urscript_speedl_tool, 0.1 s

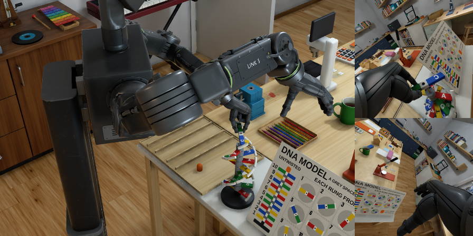R 271 659 937, 0 100 0, 98 0 18, 81, tips 13 -10 103, 18 89 104, 3 89 105, -11 90 102, -24 88 86. L 174 976 1286, 1 97 -22, -100 0 -6, 4, tips 13 -26 105, 13 -47 105, 6 -38 52, -8 -35 47, -18 -35 43. Base. Camera 1266, -2 58 81, 100 4 0

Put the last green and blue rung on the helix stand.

speedl(in_tool([0.001, 0.003, 0.001, 0.00, 0.00, 0.00]), a=5) # right
rq_move(0) # right
set_thumb([0.000, 0.000, 0.000]) # right
set_index([0.000, 0.000, 0.000]) # right
set_middle([0.000, 0.000, 0.000]) # right
set_ring([0.000, 0.000, 0.000]) # right
set_little([0.000, 0.000, 0.000]) # right
speedl(in_tool([-0.005, -0.002, 0.046, 0.02, -0.13, -0.08]), a=5) # left
rq_move(255) # left
set_thumb([0.000, 0.000, 0.000]) # left
set_index([0.000, 0.000, 0.000]) # left
set_middle([0.000, 0.000, 0.000]) # left
set_ring([0.000, 0.000, 0.000]) # left
set_little([0.000, 0.000, 0.000]) # left
set_base([0.000, 0.000, 0.00])
